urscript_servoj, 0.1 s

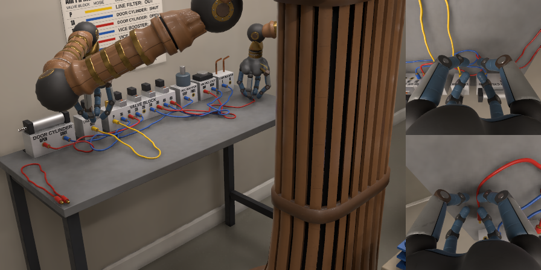R joints 74 72 -107 99 63 -72 6, 636 -483 21, 12 -4 -99, 90 43 9, 35, tips 0 -26 179, 26 0 178, 0 29 180, -26 0 179. L joints 60 66 -87 109 65 -98 1, 649 305 148, 5 0 -100, -71 70 -3, 33, tips 0 26 179, 26 0 179, 0 -27 179, -27 0 179. Torso joints 383. Base. Camera -836 1109 766, 69 -60 -40, -67 -74 -4
servoj([1.2950, 1.2564, -1.8650, 1.7230, 1.1063, -1.2584, 0.1055]) # right
rq_move(209) # right
set_thumb([0.000, -0.026, 0.179]) # right
set_index([0.026, 0.000, 0.178]) # right
set_middle([0.000, 0.029, 0.180]) # right
set_ring([-0.026, 0.000, 0.179]) # right
servoj([1.0459, 1.1473, -1.5268, 1.8943, 1.1411, -1.7062, 0.0209]) # left
rq_move(212) # left
set_thumb([0.000, 0.026, 0.179]) # left
set_index([0.026, 0.000, 0.179]) # left
set_middle([0.000, -0.027, 0.179]) # left
set_ring([-0.027, 0.000, 0.179]) # left
set_torso([0.383])
set_base([0.000, 0.000, 0.0000])

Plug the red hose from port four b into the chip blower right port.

servoj([1.3441, 1.2364, -1.8995, 1.8115, 0.9384, -1.2014, 0.1949]) # right
rq_move(184) # right
set_thumb([0.000, -0.027, 0.179]) # right
set_index([0.026, 0.000, 0.179]) # right
set_middle([-0.002, 0.048, 0.186]) # right
servoj([1.0449, 1.1481, -1.5261, 1.8932, 1.1417, -1.7067, 0.0208]) # left
set_thumb([0.000, 0.025, 0.179]) # left
set_base([0.000, 0.000, 0.0001])
